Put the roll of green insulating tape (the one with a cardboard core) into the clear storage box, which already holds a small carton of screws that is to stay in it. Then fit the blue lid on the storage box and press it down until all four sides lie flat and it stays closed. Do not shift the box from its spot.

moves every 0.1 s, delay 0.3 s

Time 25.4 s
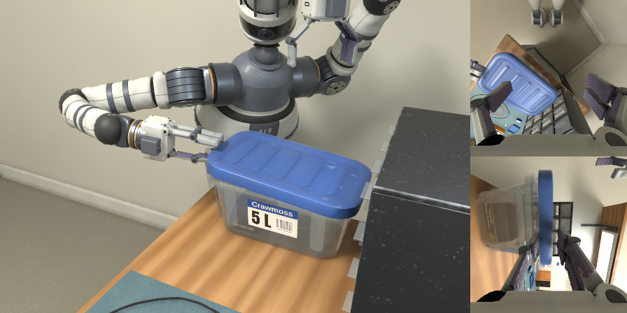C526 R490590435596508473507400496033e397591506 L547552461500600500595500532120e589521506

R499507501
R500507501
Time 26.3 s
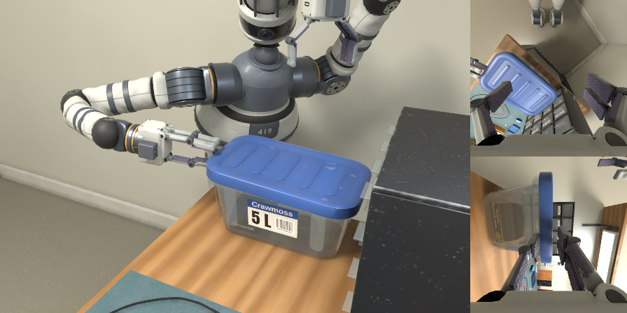C526 R488592436596508473507400496033e397592508 L547552461500600500595500532120e589521506

R500510500
R500510500
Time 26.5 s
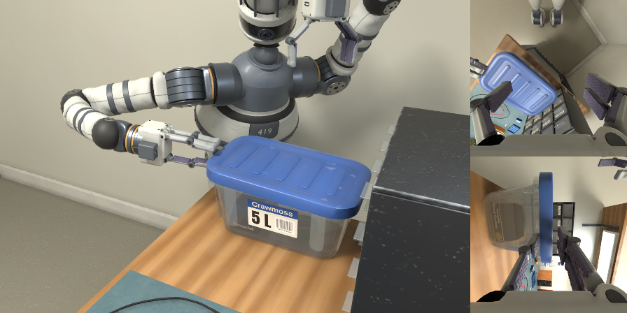C526 R488593436596508473507400496033e397592508 L547552461500600500595500532120e589521506

R499508500
R492506502
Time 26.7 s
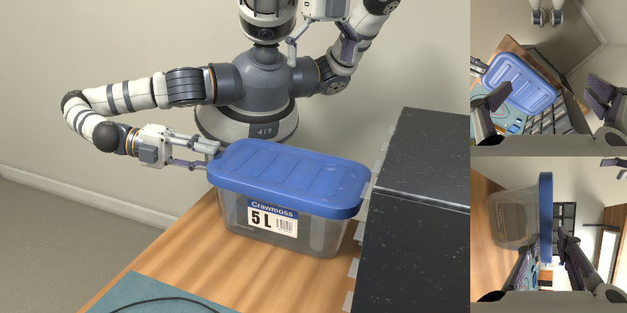C526 R488595436596508473507400496033e397592508 L547552461500600500595500532120e589521506

R484503504
R480501505
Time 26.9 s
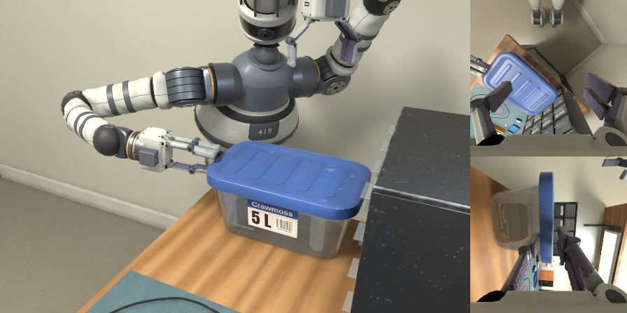C526 R489597436596508473507400496033e397593508 L547552461500600500595500532120e589521506

R483500505
R490500503
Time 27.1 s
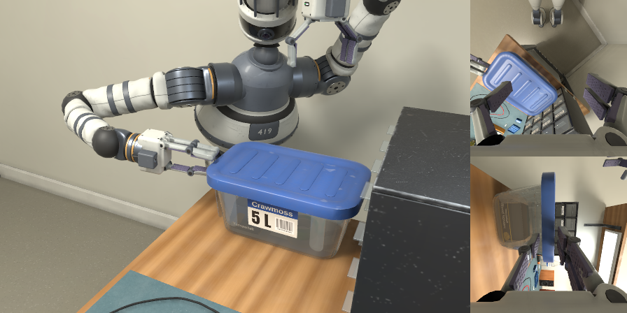C526 R487598436596508473507400496033e397593509 L547552461500600500595500532120e589521506

hold
hold
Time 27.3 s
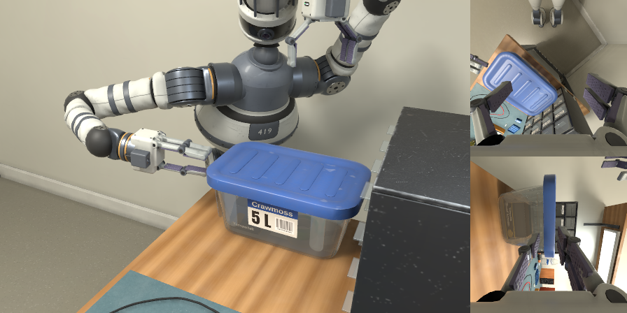C526 R483598438596508473507400496033e397594513 L547552461500600500595500532120e589521506

hold
R493500504 L497505492499500500460
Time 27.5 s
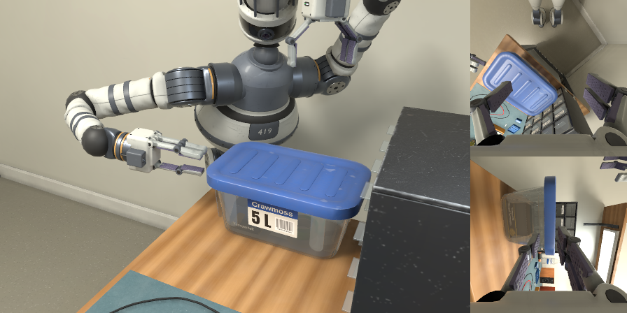C526 R481598438596508473507400496033e397594515 L547552461500600500595500532120e589521506

R485500507 L492511483498500501460
R477501511 L487520470496500501460
R476501511 L484525462495500502500
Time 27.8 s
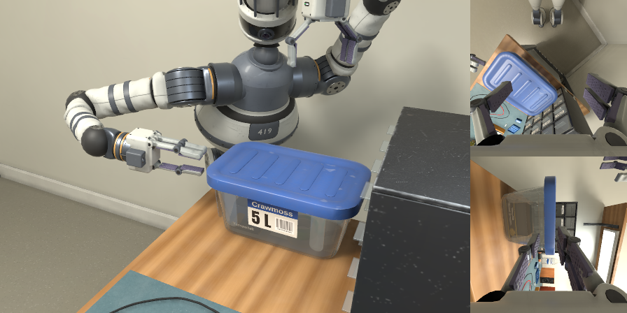C526 R481598438596508473507400496033e397594515 L547552461500600500595500532120e589521506

R479501511 L482529456494500502460
R484500508e503506515 L480530454493500502460
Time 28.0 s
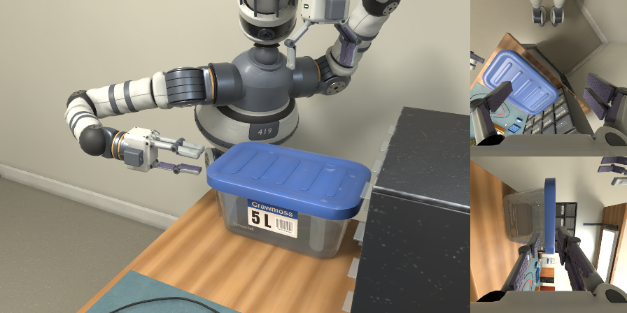C526 R479598439596508473507400496033e398595517 L546553458500600499595501532120e588522504

R491500504 L480531454493500502460
L481532455493500502460
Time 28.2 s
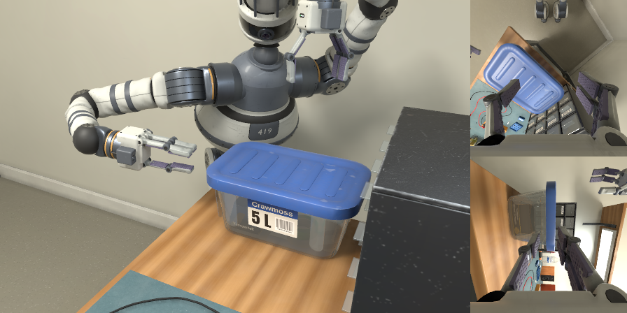C526 R474598441596508473507400496033e398596521 L543558452499600497595502532087e586524501

R499500500 L482534456494500502460
L483534459494500502460
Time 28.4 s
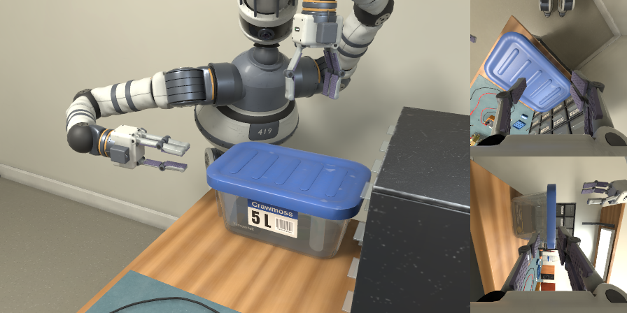C526 R471598443596508473507400496033e399596524 L540563443497600493595505532080e581527497

L487532467495500502460e487523483
L491529477496500501466e495519487
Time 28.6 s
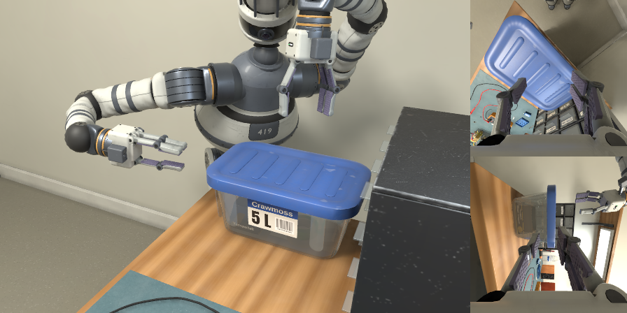C526 R470598444596508473507400496033e399597525 L536569435496599490595507531074e577531492

L495528487497500501500
L497527494
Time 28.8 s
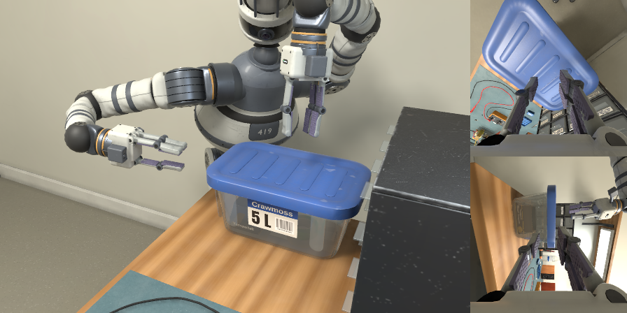C526 R470598444596508473507400496033e399597525 L533576427495599487595509531034e572536488

L499522498
L501515500
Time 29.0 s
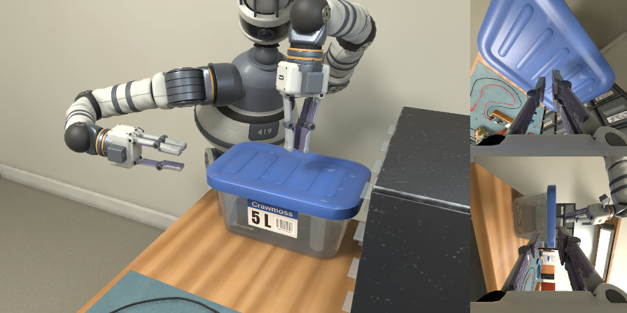C526 R470598444596508473507400496033e399597525 L531581422494599485595510531000e571540486

L501511500
L500510500
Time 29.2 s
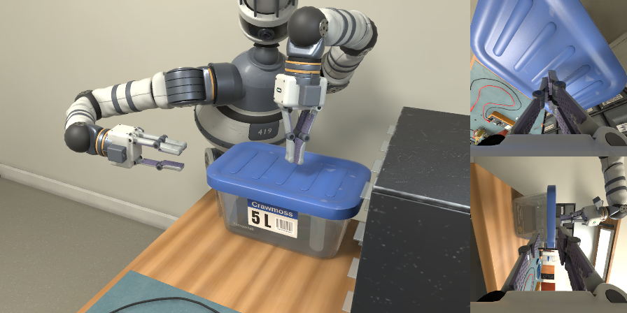C526 R470598444596508473507400496033e399597525 L530587421494599484595511531000e572541484

L500510499
L499510499
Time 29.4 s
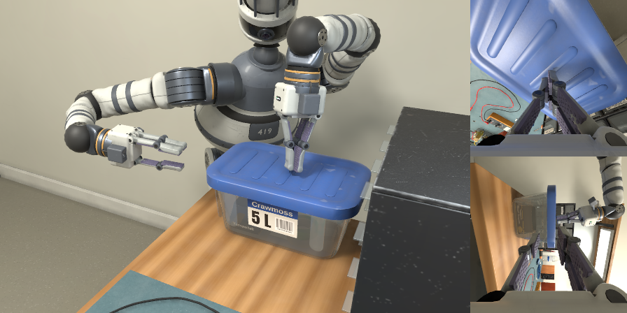C526 R470598444596508473507400496033e399597525 L530590421494598484595511531000e573542484

hold
L499510499
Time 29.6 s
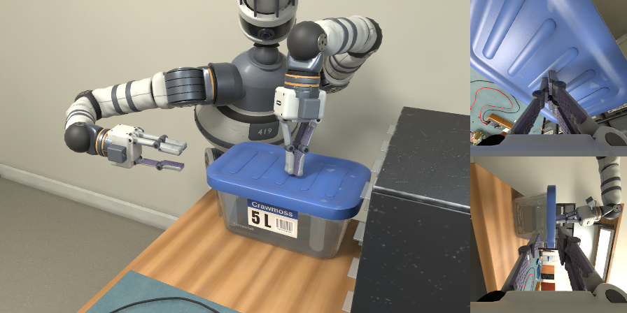C526 R470598444596508473507400496033e399597525 L530591421494598483595511531000e574542484

hold
hold
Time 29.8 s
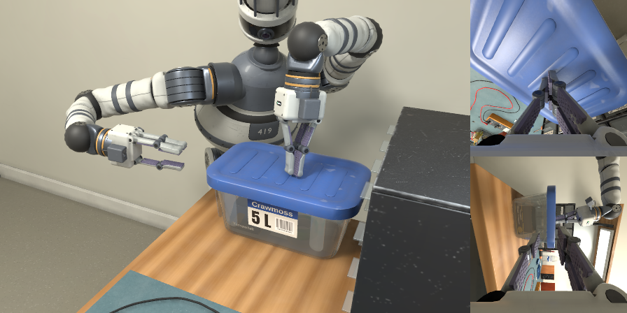C526 R470598444596508473507400496033e399597525 L530592421493598483594512531000e574542484

hold
hold
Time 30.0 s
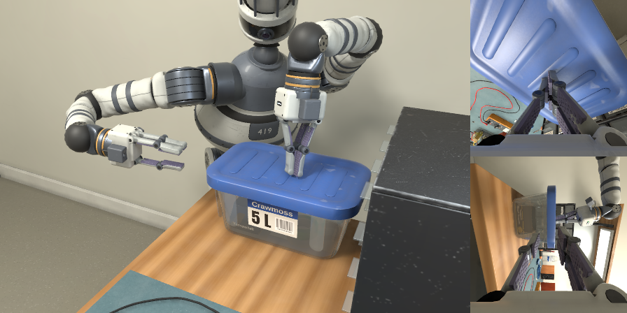C526 R470598444596508473507400496033e399597525 L530592421493598484594512531000e574542484

R500500498
hold
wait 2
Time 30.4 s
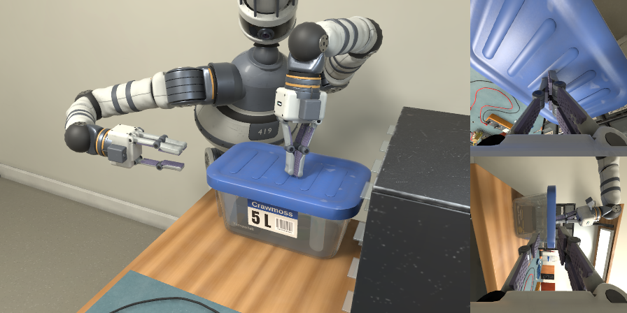C526 R470598444596508473507400496033e399597525 L530592421493598484594512531000e574542484

L499502499
L499493500
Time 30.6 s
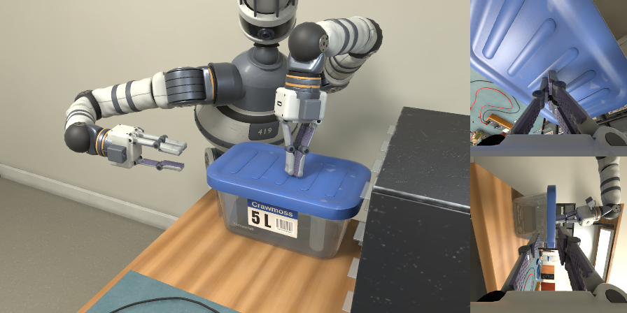C526 R470598444596508473507400496033e399597524 L530592421493598484594512531000e574542484

L500483501
L501474503499500499540
L503469510499500500540
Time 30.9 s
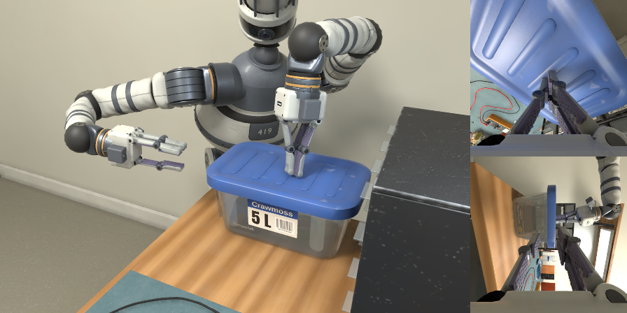C526 R470598443596508473507400496033e399597524 L530592421493599484594511531000e574542484

L505467516500500500540
R500500500 L509463524500500500540e514480515
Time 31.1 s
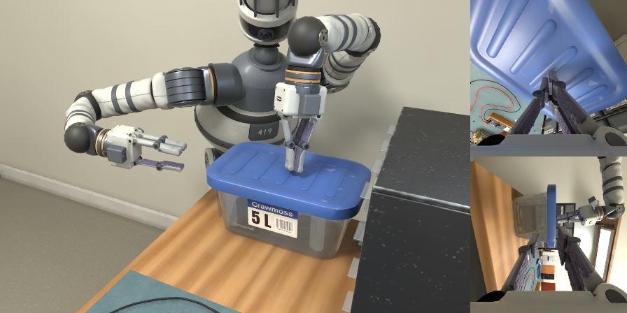C526 R470598443596508473507400496033e399597524 L530588421494598484595511531000e573542484

L510460528501500500540e514479517
L510460528500500500540e514480518
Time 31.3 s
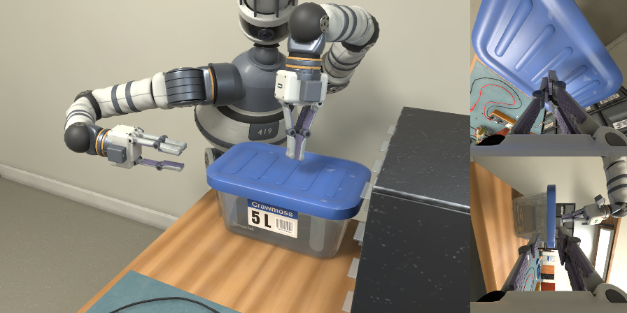C526 R470598443596508473507400496033e399597524 L531582423494598483595511531000e573539486

L508464526501500500538
L507473520
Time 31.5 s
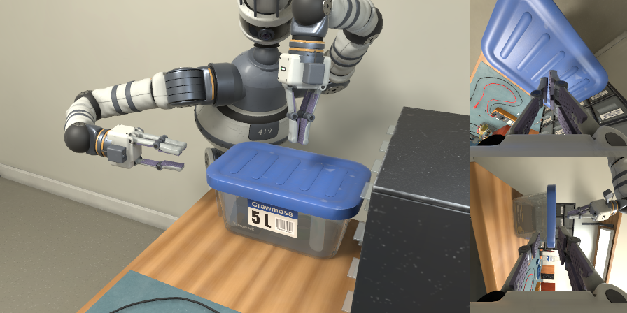C526 R470598443596508473507400496033e399597524 L532575428494598483595511531011e575535489

L505481514
L503490507
